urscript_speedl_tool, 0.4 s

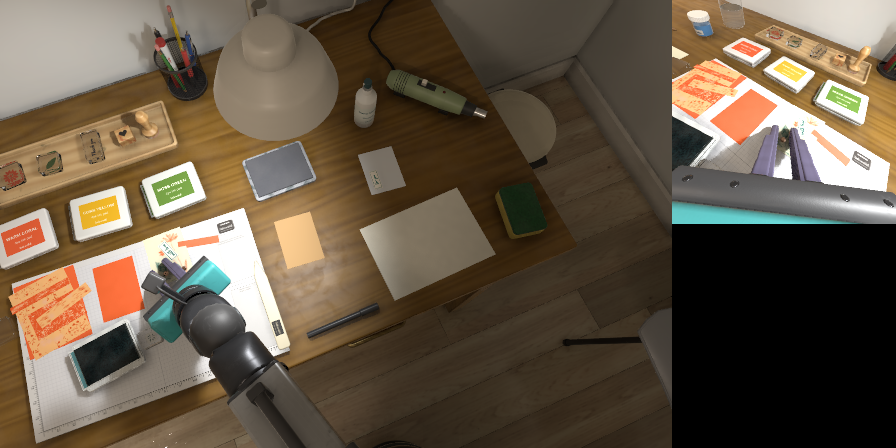R -300 874 220, -55 69 48, 66 0 75, 19. Camera 900, 1 94 33, 100 -1 0

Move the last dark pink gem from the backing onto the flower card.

speedl(in_tool([0.052, 0.002, -0.065, 0.00, 0.00, 0.00]), a=5)
rq_move(138)
